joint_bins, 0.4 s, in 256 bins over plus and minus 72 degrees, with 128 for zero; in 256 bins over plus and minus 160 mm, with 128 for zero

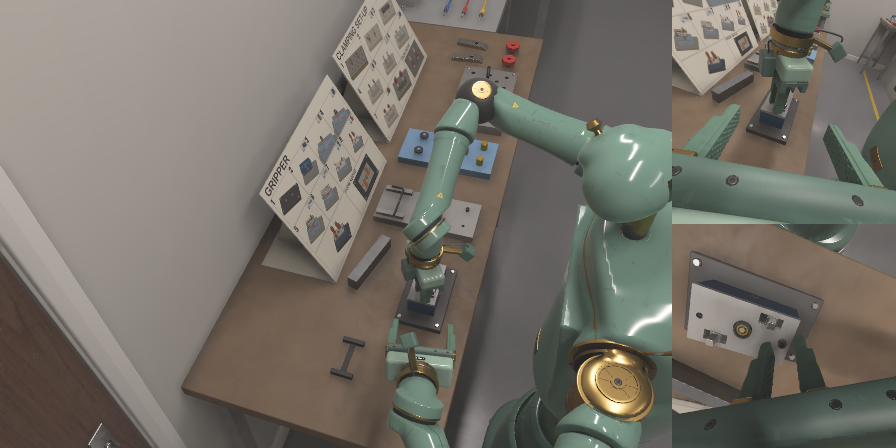R joints 112 15 -112 108 -105 81 -147, 401 -23 87, 0 1 -100, -54 84 1, 22. L joints 98 79 -105 135 -44 27 -77, 366 129 194, 17 -92 -34, -98 -18 -1, 90. Torso joints 330. Base. Camera 244 732 1219, 27 -59 -76, -94 -33 -7

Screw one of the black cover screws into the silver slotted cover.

127 128 127 128 127 127 129 1 128 128 128 128 128 128 128 208 128 128 128 128
